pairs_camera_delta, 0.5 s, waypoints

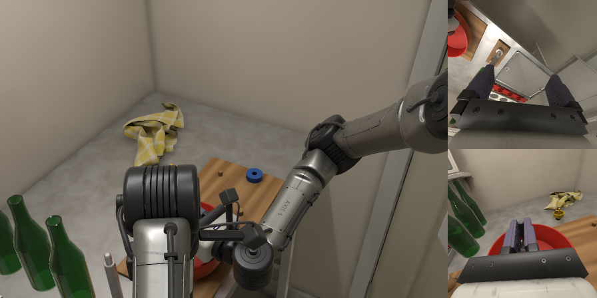R -76 123 881, -74 -45 50, 67 -45 58, 10. L -62 190 573, 0 79 61, 3 61 -79, 94. Camera 769, 0 -79 -61

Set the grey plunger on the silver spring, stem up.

R: position x=+0 y=+0 z=+0 grip=+17 | L: position x=+0 y=+0 z=+0
